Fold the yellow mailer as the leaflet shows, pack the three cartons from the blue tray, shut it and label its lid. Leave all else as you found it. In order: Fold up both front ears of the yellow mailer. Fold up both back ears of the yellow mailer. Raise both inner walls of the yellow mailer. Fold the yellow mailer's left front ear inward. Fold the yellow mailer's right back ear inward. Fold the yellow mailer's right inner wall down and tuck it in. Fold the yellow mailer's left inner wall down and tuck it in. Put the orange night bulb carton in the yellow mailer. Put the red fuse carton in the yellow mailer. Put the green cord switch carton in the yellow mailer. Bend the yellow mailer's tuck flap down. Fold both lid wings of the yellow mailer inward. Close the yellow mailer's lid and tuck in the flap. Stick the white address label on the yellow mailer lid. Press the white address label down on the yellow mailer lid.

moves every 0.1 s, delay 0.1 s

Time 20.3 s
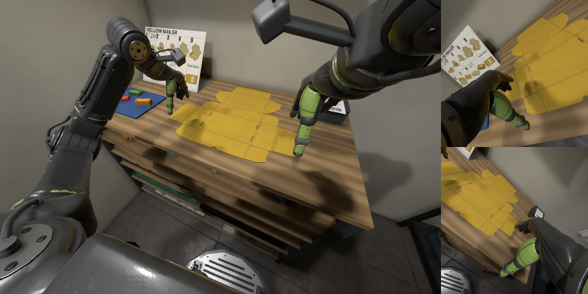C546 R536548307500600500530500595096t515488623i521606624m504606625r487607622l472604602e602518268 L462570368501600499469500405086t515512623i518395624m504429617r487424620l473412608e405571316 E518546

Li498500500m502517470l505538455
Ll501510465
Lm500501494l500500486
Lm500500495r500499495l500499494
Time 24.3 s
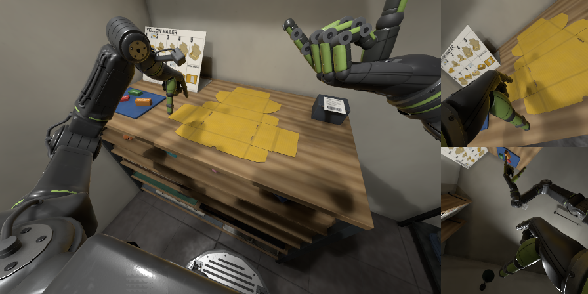C546 R542504322468422554413546515072t515488623i515606624m506543574r490540566l478539560e629554241 L462570368500600499469500405072t515512623i515394624m506457574r490460566l479461560e405571316 E518546

R553529547452515530500
R549536538452514531500e501497494
R544541527453514531500
R536544516455513531500
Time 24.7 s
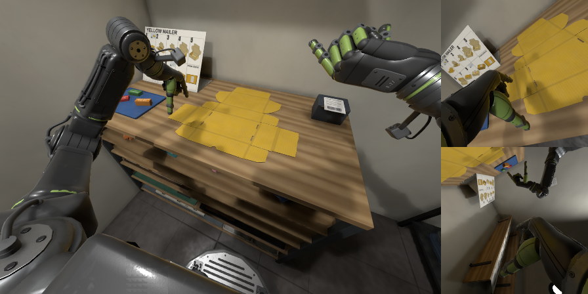C546 R562520340506467594402516512072t515488623i515606624m506543574r490540566l478539560e630553238 L462570368500600499469500405072t515512623i515394624m506457574r490460566l479461560e405571316 E518546

R530544506457513530500
R523543497459512528500
R516540489462511526500
R511535483464511525500
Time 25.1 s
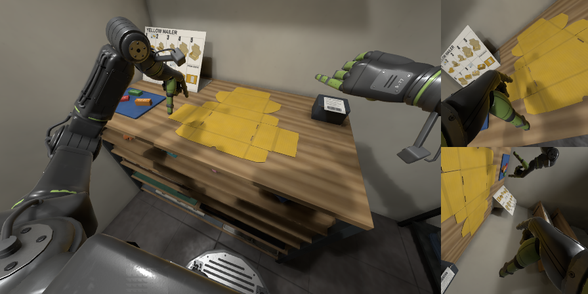C546 R576545341523544587407483533072t515488623i515606624m506543574r490540566l478539560e630552236 L462570368500600499469500405072t515512623i515394624m506457574r490460566l479461560e405571316 E518546

R506530478466510522500e500492497
R502525475468509520500
R500519474471508518500
R499514474474507515500
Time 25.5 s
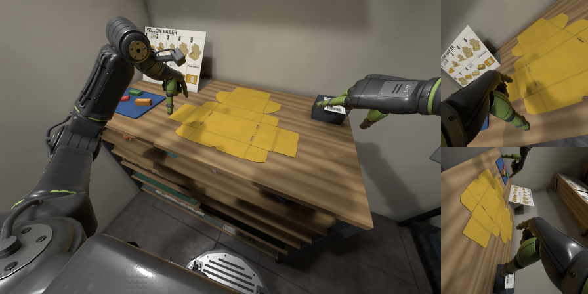C546 R577557331513582556418477553072t515488623i515606624m506543574r490540566l478539560e630550235 L462570368500600500469500405072t515512623i515394624m506457574r490460566l479461560e405571316 E518546

R497510475476506512500
R497507477479505511500
R497504480482504509500
R497503482485503507500
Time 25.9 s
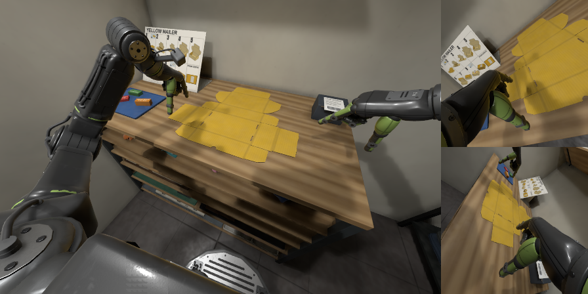C546 R576563320500597524427483567072t515488623i515606624m506543574r490540566l479539560e630549234 L462570368500600499469500405072t515512623i515394624m506457574r490460566l479461560e405571316 E518546

R497501486489502505500
R498500489492502504500e500496498
R499499493495501502500
hold
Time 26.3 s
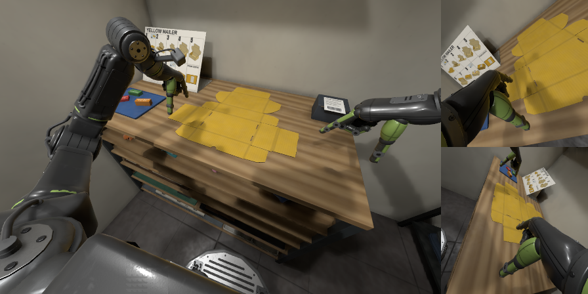C546 R575564313493599508431489571072t515488623i515606624m506543574r490540566l478539560e630548234 L462570368500600499469500405072t515512623i515394624m506457574r490460566l479461560e405571316 E518546

hold
R500500499
hold
R500498499 L499497499
R499493499e500494500 L499493499e500494500
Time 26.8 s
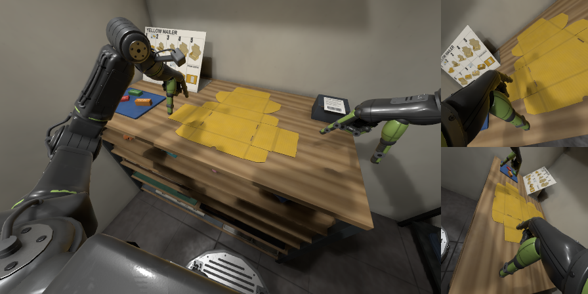C546 R575564313493599507430490571072t515488623i515606624m506543574r490540566l478539560e630548234 L462570368500600499469500405072t515512623i515394624m506457574r490460566l479461560e405571316 E518546

R499486499e500486500 L500486499e500487500
R500479499e500481500 L500478499e500480500
R500474499e500478501 L500474499e501477501
R500474499e500477501 L500474499e501477501
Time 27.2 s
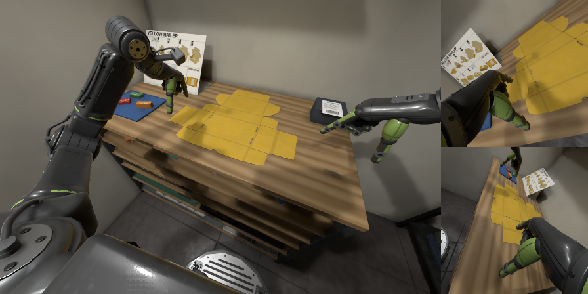C546 R575563313493599508430490571072t515488623i515606624m506543574r490540566l479539560e630548234 L462569368500600500469500405072t515512623i515394624m506457574r490460566l479461560e405571316 E518546

R500475499e500477501 L500475499e501478501
R500476499e500478500 L499477499e500478500
R499478499e500479500 L499478499e499479500
R499481499e500481500 L500480499e500481500
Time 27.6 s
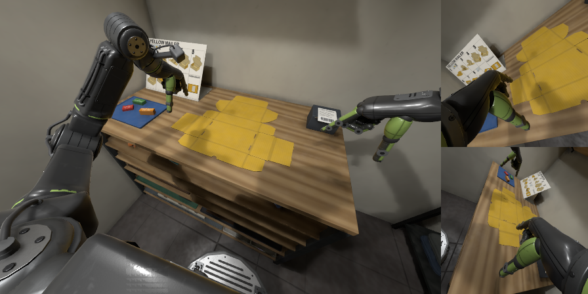C546 R575562313493599507430490571072t515488623i515606624m506543574r490540566l478539560e630547234 L462568368500600500469500405072t515512623i515394624m506457574r490460566l479461560e406570317 E518546

R500486499e501483499 L500486499e498484498
R500493499e501491498 L500494499
Re500496499
hold
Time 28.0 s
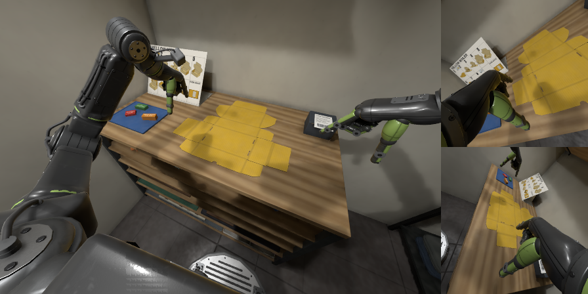C546 R575564313493599508430490571072t515488623i515606624m506543574r490540566l478539560e630548234 L462570368500600500469500405072t515512623i515394624m506457574r490460566l479461560e405571316 E518546

hold
hold
B500501500
B502507498
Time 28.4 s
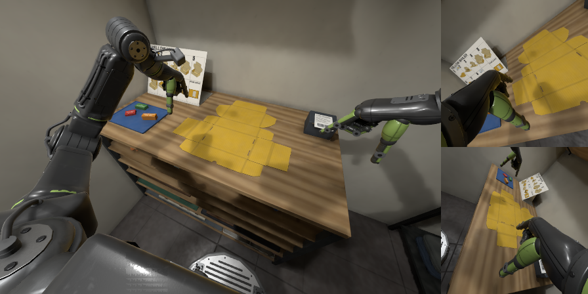C546 R575564313493599507430490571072t515488623i515606624m506543574r490540566l478539560e630547233 L462570368500600499469500405072t515512623i515394624m506457574r490460566l479461560e405571316 E518546

L499498499 B506518494
B510530489
B514541486
B517550484
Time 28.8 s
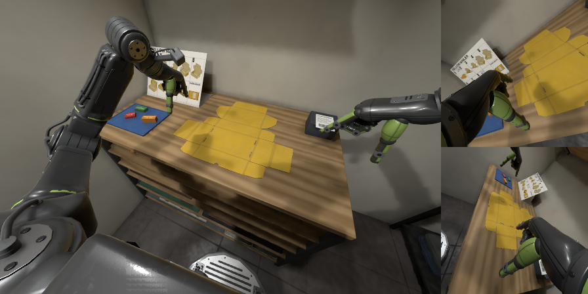C546 R574564314493599508430489571072t515488623i515606624m506543574r490540566l478539560e626547236 L461569369500600500469500405072t515512623i515394624m506457574r490460566l479461560e401571319 E518546

B519555482
B520557480
B519556480
B517552482
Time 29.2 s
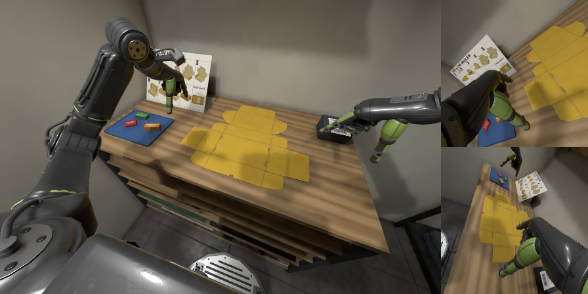C546 R575563313493599507430490571072t515488623i515606624m506543574r490540566l478539560e630547234 L462570368501600499469500405072t515512623i515394624m506457574r490460566l479461560e405571316 E518546

B515545485
B512536488
B509525491
B505513495
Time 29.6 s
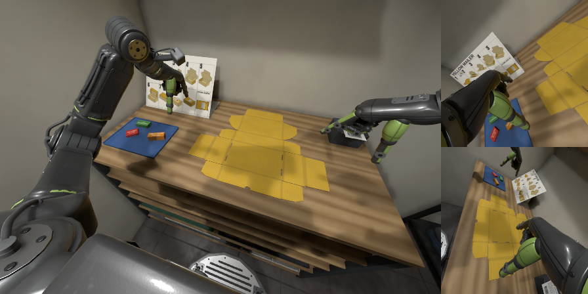C546 R575563313493600507430490571072t515488623i515606624m506543574r490540566l479539560e631547232 L463570368501600499469500405072t515512623i515394624m506457574r490460566l479461560e406571316 E518546

hold
hold
hold
hold
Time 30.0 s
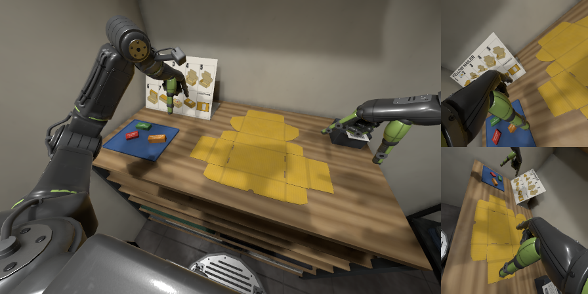C546 R575564313493599508430489571072t515488623i515606624m506543574r490540566l479539560e630547233 L462569368500600500469500405072t515512623i515394624m506457574r490460566l479461560e405571316 E518546

hold
hold
hold
hold
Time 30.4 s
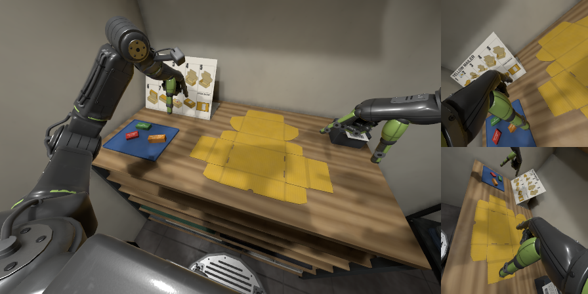C546 R575564313493599507430490571072t515488623i515606624m506543574r490540566l479539560e630547233 L462569368500600499469500405072t515512623i515394624m506457574r490460566l479461560e405571316 E518546

E497499
E480493
E454484
E435477
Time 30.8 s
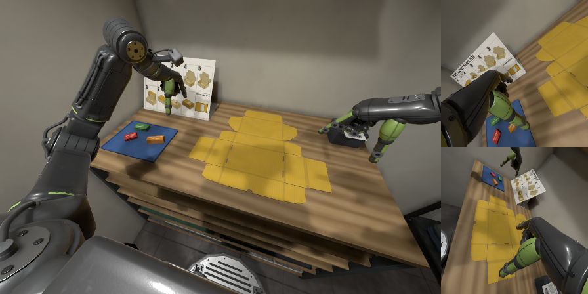C545 R571564316493599507427490568072t515488623i515606624m506543574r490540566l478539560e630548239 L456570366500600500473500404072t515512623i515394624m506457574r490460566l479461560e401571312 E515545

E434477
E454484
hold
hold
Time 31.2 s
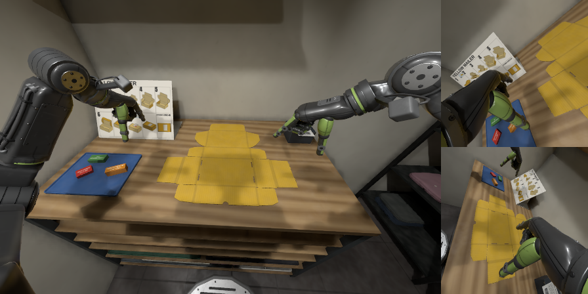C540 R549566330491599505413490549072t515488623i515606624m506543574r490540566l478539560e624549269 L425571352501600500497500400072t515512623i515394624m506457574r490460566l479461560e385573286 E502541

hold
hold
hold
hold
Rt500505501i500495501 L511510493501507500500t500495501i500505501e493501491
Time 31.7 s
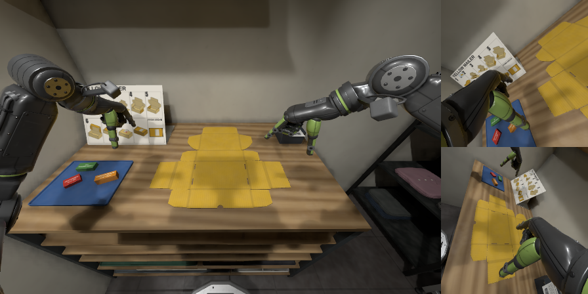C540 R545566331491599505412490546072t515488623i515606624m506543574r490540566l478539560e623550273 L422572349501600500500500400072t515512623i515394624m506457574r490460566l479461560e383573282 E500540

Rt500512501i500489501 L523522488501515499500t500488501i500511501e490505485
Rt500514501i500487501 L528528485501518499500t500486501i500513501
R499502499t500512498i500486494 L530528484502518499500t500488498i500514494
R499520499t500510492i500487486 L530529483502517499500t500490492i500513486
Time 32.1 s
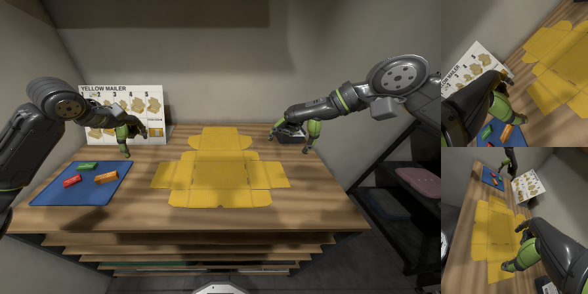C540 R545566331491599505412490546052t515501624i515592625m506543574r490540566l478539560e623550273 L431581344501600501479501402052t515499624i515408625m506457574r490460566l479461560e380576277 E500540

R498538499t500512483i500489483 L529530483502517499500t500488483i500511483e500520489
R497547498t501512492i500497500 L528531484501518499500t501488492i500503500e502522490
R497549498t500515496i501489499m500500497r500500497l501501498 L527531484501518499500t500485496i501511499m500500497r500500497l500499498
R497550498t500501496i501499497m500501500r500500499l500501500 L524531485501517499500t500499496i501501497m501500500r499500500l500499500
